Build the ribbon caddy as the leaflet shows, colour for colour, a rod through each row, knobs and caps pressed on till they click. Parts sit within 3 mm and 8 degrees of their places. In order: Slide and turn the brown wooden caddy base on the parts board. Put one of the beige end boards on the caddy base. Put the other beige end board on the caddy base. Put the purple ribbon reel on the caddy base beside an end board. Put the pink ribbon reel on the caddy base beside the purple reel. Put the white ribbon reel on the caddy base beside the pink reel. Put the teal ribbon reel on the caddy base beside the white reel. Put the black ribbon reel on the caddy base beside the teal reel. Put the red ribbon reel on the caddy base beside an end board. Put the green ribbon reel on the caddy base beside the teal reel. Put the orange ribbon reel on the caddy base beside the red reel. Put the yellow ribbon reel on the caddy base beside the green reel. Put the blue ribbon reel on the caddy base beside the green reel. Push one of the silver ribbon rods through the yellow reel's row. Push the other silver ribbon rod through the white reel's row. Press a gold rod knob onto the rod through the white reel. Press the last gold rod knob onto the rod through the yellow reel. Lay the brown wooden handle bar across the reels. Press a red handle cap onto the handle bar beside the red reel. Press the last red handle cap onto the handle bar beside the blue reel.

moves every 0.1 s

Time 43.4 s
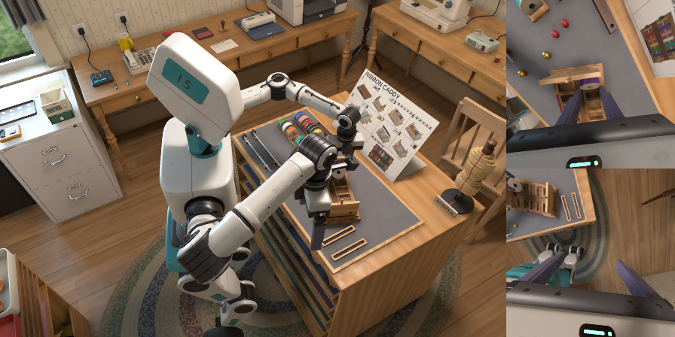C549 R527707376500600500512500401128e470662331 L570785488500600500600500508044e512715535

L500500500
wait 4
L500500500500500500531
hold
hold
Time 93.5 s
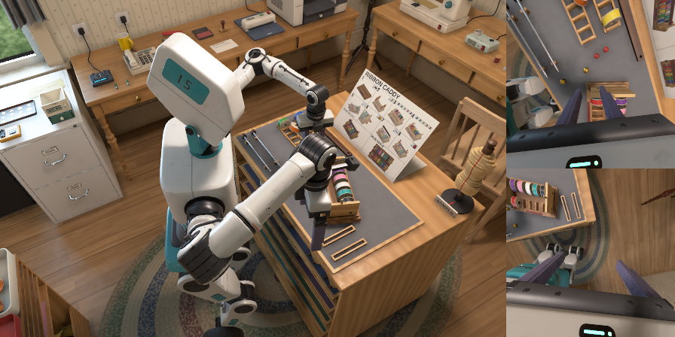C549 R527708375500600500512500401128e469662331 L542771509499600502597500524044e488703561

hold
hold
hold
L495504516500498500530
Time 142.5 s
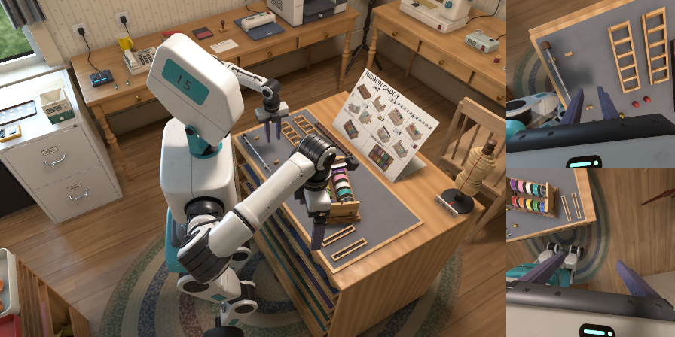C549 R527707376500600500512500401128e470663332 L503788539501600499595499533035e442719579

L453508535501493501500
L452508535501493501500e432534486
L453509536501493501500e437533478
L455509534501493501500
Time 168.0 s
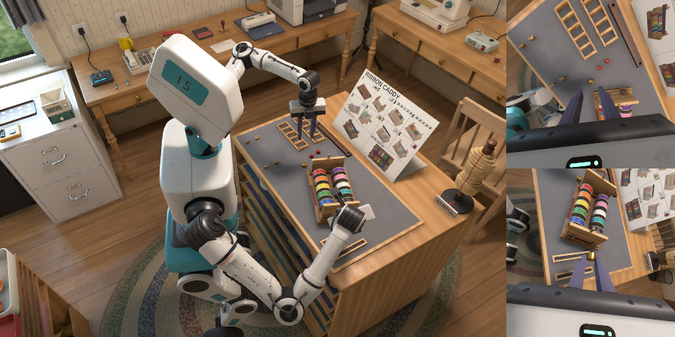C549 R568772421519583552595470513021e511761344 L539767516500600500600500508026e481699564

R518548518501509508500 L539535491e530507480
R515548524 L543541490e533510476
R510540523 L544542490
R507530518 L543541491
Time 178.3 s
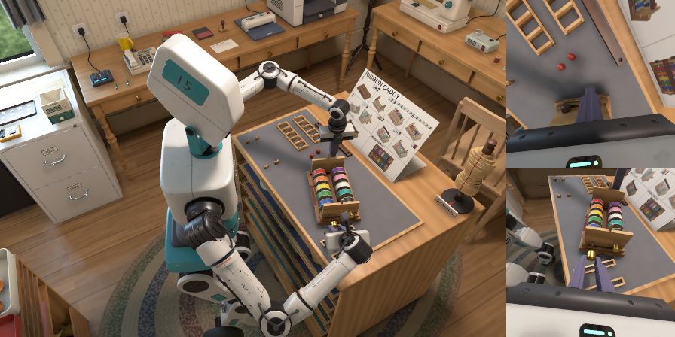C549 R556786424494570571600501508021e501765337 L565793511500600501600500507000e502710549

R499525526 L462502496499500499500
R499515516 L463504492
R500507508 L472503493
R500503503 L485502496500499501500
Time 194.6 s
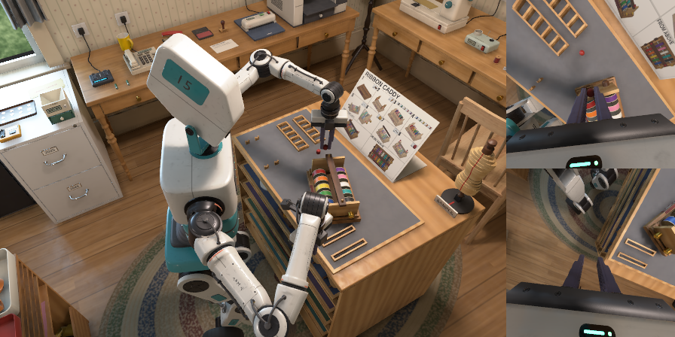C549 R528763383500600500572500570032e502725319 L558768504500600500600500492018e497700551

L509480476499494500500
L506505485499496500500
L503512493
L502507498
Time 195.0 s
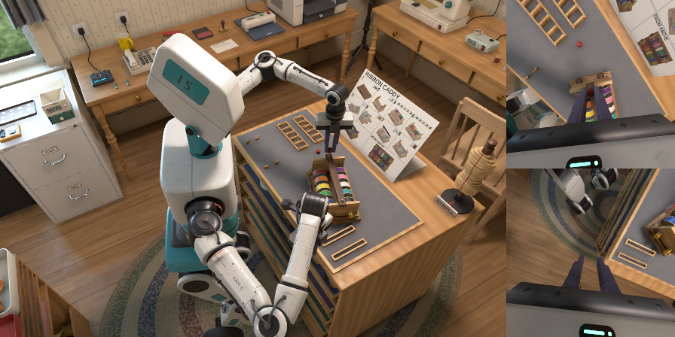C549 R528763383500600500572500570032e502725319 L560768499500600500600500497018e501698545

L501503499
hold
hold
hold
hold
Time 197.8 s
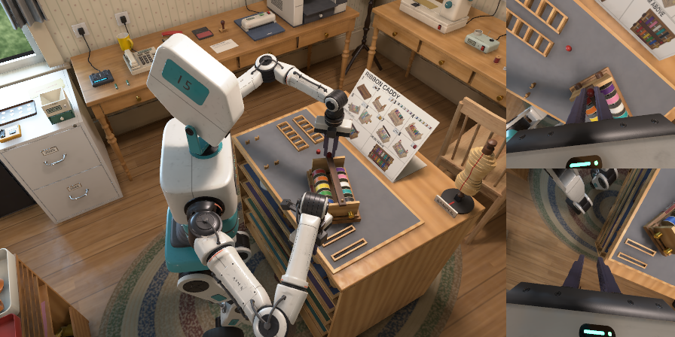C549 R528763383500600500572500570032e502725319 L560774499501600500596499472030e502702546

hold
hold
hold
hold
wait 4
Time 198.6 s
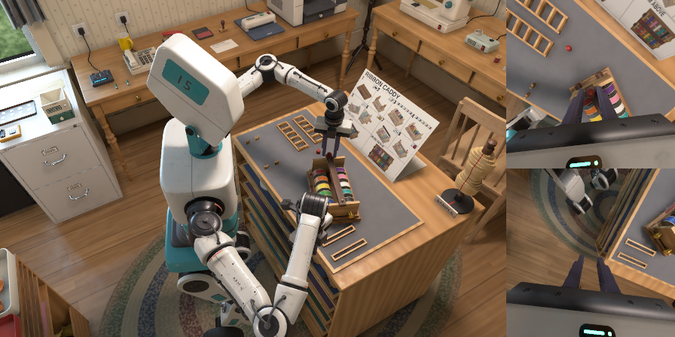C549 R528763383500600500572500570032e502725319 L560775499501600500596499472031e502702546

L499482501500501500500
L498468506500503501503
L497480522500509500500
L497505538500516500500
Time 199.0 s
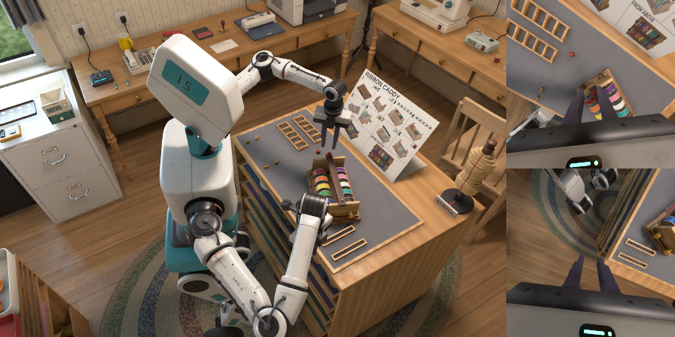C549 R528763382500600500572500570032e502725319 L559767505501600500593499462031e500700549

L497528544500518501500e484513524
L498542541501518501500
L498548538501518500500
L496548536500517500500
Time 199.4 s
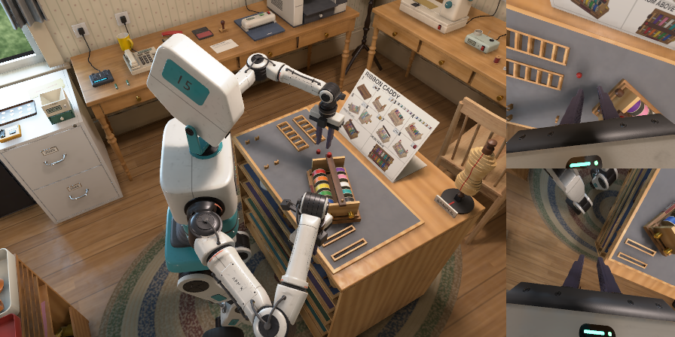C549 R528763383500600500572500570032e502725319 L558782521500600500581500441034e493708558

L496542533500515500500
L497534527501512500500
L499519515501506500500
L500506505500502500500
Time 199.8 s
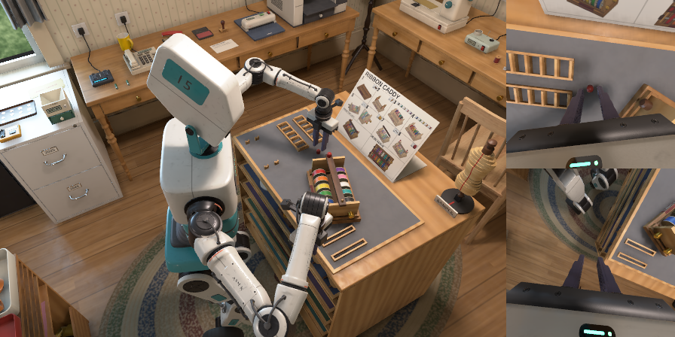C549 R528763383500600500572500570032e502725319 L556797533500600501569501428034e489715562

hold
hold
L499507500
L499515500
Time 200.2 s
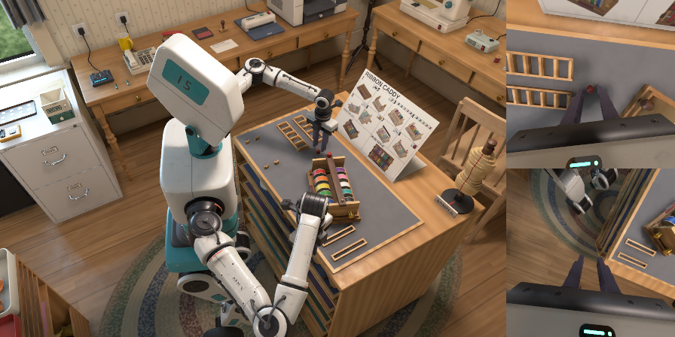C549 R528763383500600500572500570032e502725319 L556799533500600500569501427034e489716563

L498519500500500499500e499504501
L498516500e499503501
L499509500e500502500
hold
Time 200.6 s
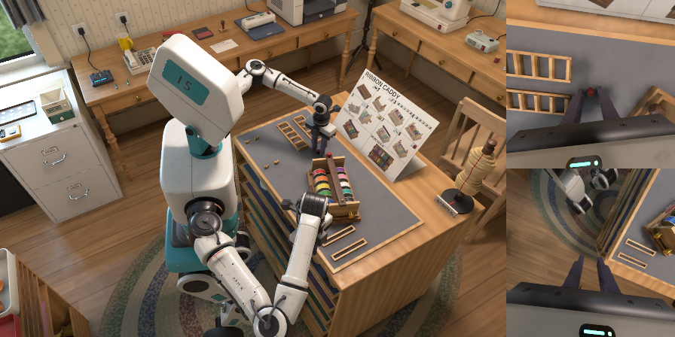C549 R528763383500600500572500570032e502725319 L555805533501600500569500427034e489717563

L500500500
L500500500500500500466
hold
hold
hold
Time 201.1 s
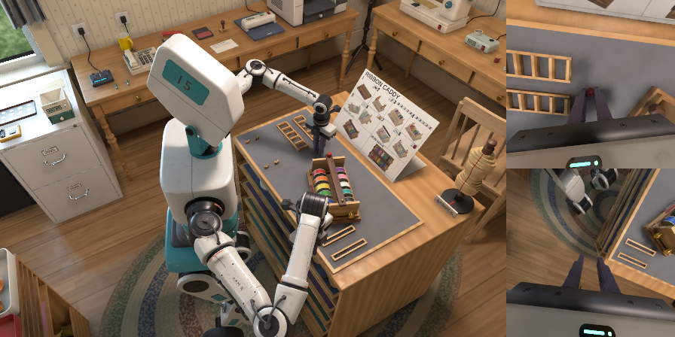C549 R528763383500600500572500570032e502725319 L555805533501600500569500427018e489717563

hold
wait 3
L499482500
L499463500
L499449500
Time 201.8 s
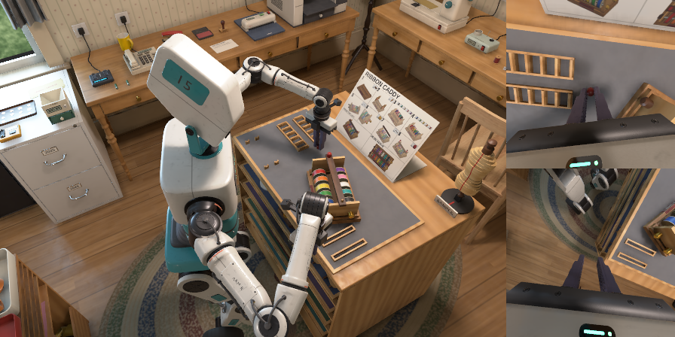C549 R528763383500600500572500570032e502725319 L555794533501600500569500427018e488715564

L499443499e496478500
L500442493500502501500e499475496
L500446484500504501500
L502460467500508501500
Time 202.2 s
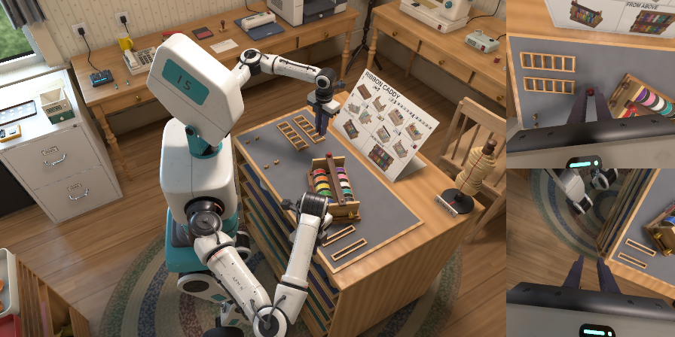C549 R528763383500600500572500570032e502725319 L555770528501600500565499424018e487705562

L503475452500512501500
L505490444500514500500
L505499442500514500500e524493471
L504504442500515500500e524494468
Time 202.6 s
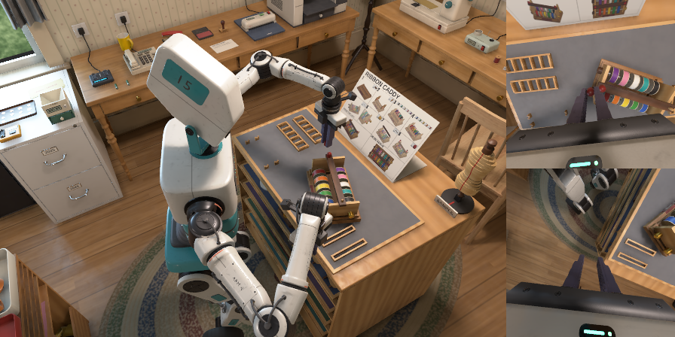C549 R528763383500600500572500570032e502725319 L558766503500600501548501412018e498701551

L504503442499515500500e524497466
L503503440499515500500e523499463
L503503439500515499500e522500459
L504503439500515499500e520501455
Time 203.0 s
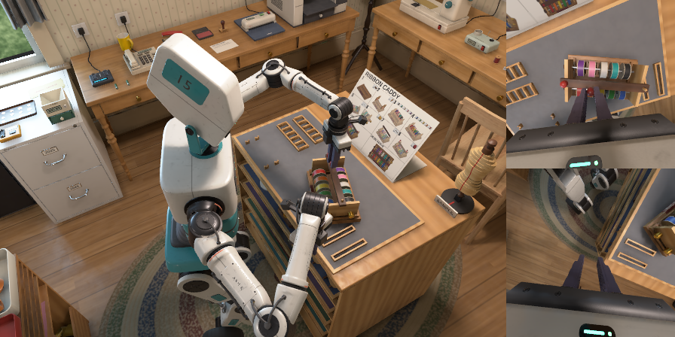C549 R528763383500600500572500570032e502725319 L560767477500600501526501404018e509700534

L505503440499515500500e517502453
L505503441499515500500
L504502443499514499500
L503501452500512499500
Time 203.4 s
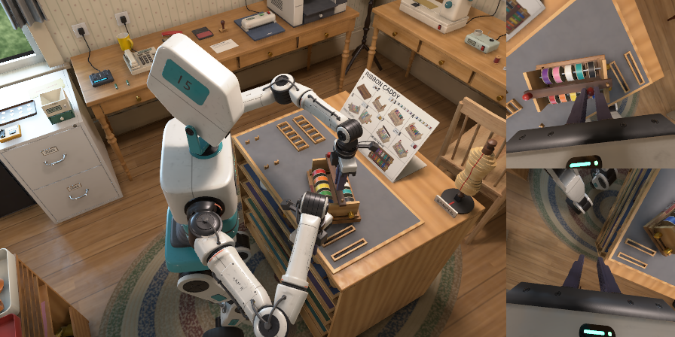C549 R528763383500600500572500570032e502725319 L563768452500600501505501400018e516702512

L503502465500509499500
L502501479499505499500
L501500489499503499500
L500500496
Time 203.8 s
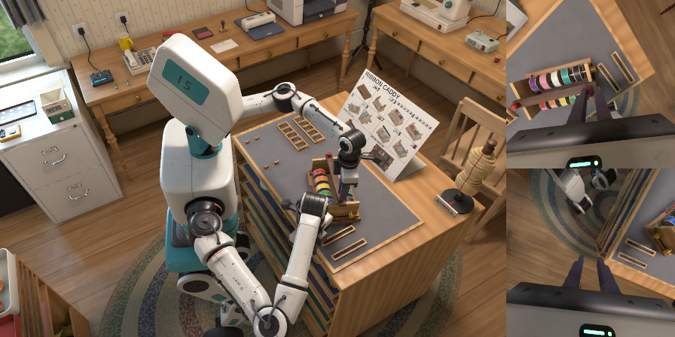C549 R528763383500600500572500570032e502725319 L564769443501600500497500400018e517703502

hold
hold
hold
hold
L500500500500496501500
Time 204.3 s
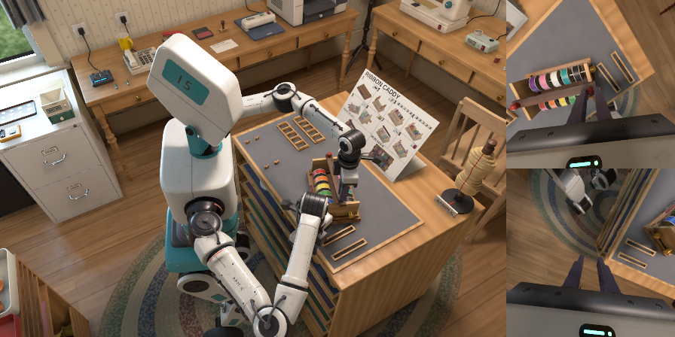C549 R528763383500600500572500570032e502725319 L564769443501600500498500400018e517703502

L500501500500488501500e499496498
L500502499500483500500
L500501499500482500500
L500501499500482500500
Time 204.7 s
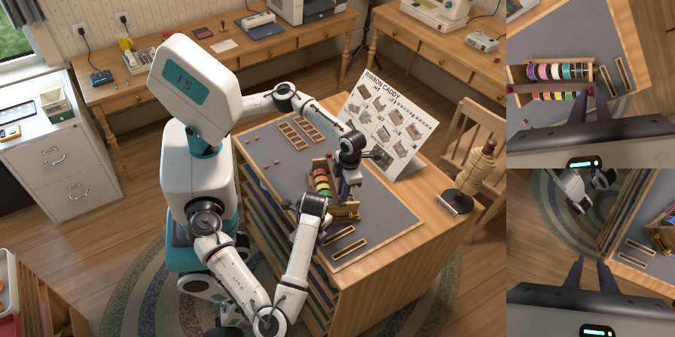C549 R528763383500600500572500570032e502725319 L564769443500600500523500403018e517702501

L501502500500482500500
L501502500500482500500
L500502499500482500500
L500501499500482500500
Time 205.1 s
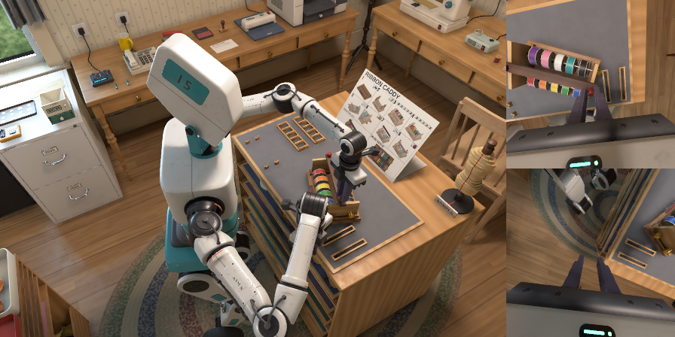C549 R528763383500600500572500570032e502725319 L564770443500600500549501413018e517703501

L501501499500482500500
L501502499500483501500
L500503499500486501500e498497499
L500504500500491500500
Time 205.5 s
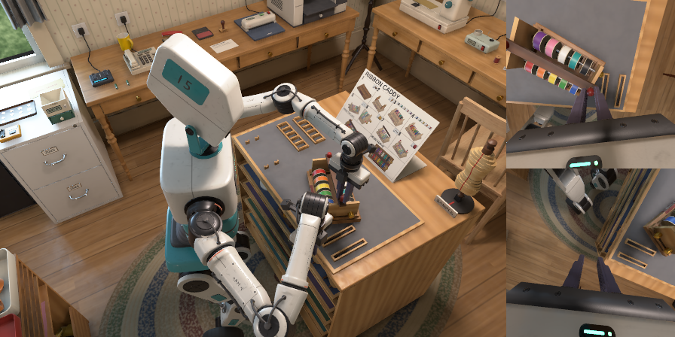C549 R528763383500600500572500570032e502725319 L564771442499600500568501426018e517702500

L500504500
L500505500
L500506500
L499506500
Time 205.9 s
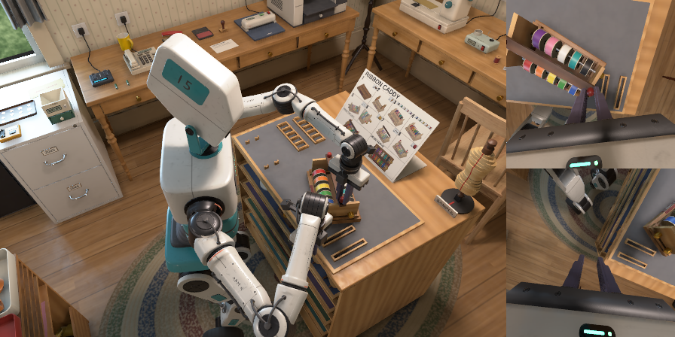C549 R528763383500600500572500570032e502725319 L564773442499600500569501427018e517703500

L499505500
L500504500
hold
hold
L500500500
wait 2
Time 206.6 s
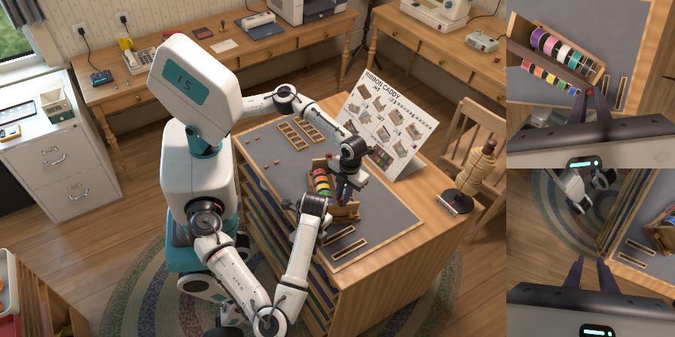C549 R528763383500600500572500570032e502725319 L564774442499600500569501427018e517704500

hold
L500500500500500500514
L500500500500500500513
hold
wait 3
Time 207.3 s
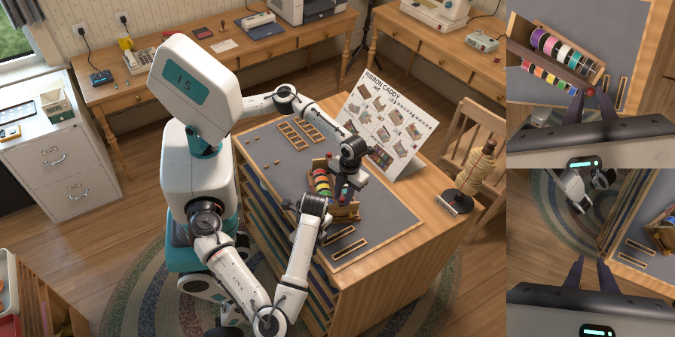C549 R528763383500600500572500570032e502725319 L564774442499600500569501427031e517703500

hold
hold
L497486501
L492471504500499500529
L479463509
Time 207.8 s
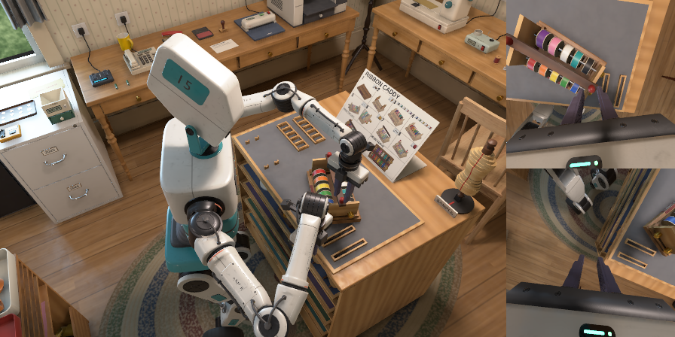C549 R528763383500600500572500570032e502725319 L563768443499600500569501428031e517700502

L466463516500500500500
L458466520e488474537
L455471522e485476537
L455473521e484480534
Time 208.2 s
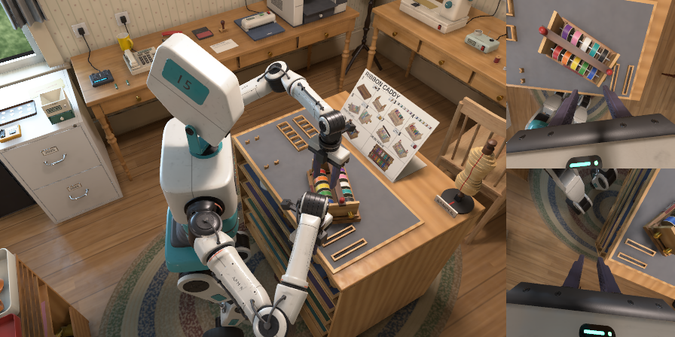C549 R528763383500600500572500570032e502725319 L545753450500600500569500428060e511689517

L456474520e484483529
L462477517e486486524
L470482514e488490518
L483490507
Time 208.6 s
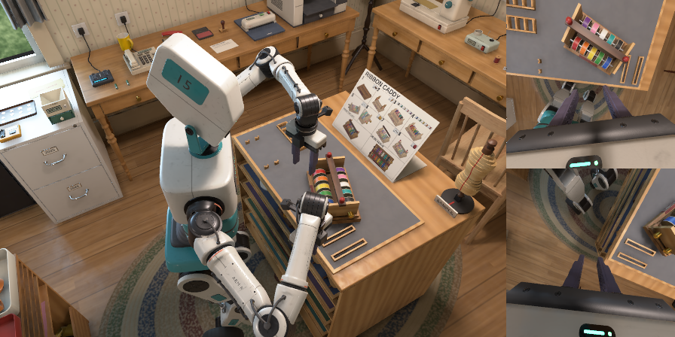C549 R528763383500600500572500570032e502725319 L530744457500600500569500428060e504683528

L494497502
hold
hold
hold
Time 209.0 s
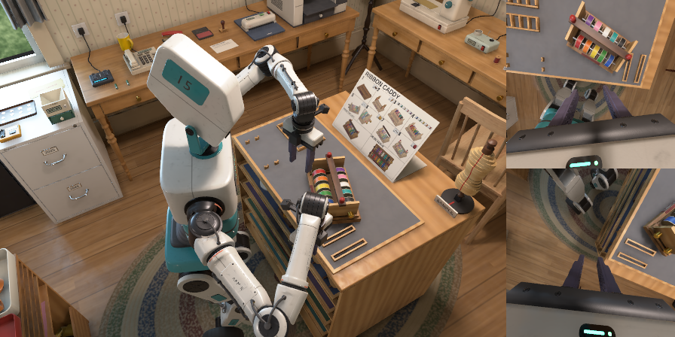C549 R528763383500600500572500570032e502725319 L527742458499600500569501428060e504683528

hold
L500500500
hold
hold
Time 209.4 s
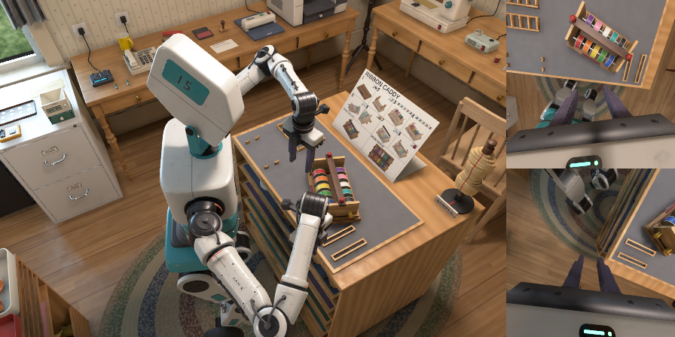C549 R528763383500600500572500570032e502725319 L527742458499600500569501428060e504683528

hold
hold
hold
hold
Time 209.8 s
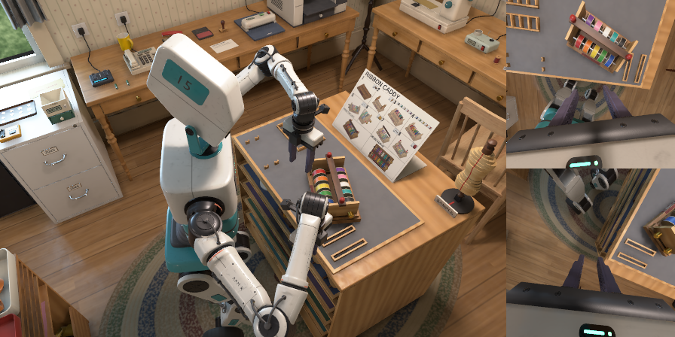C549 R528763383500600500572500570032e502725319 L527742458499600500569501428060e504683528

done
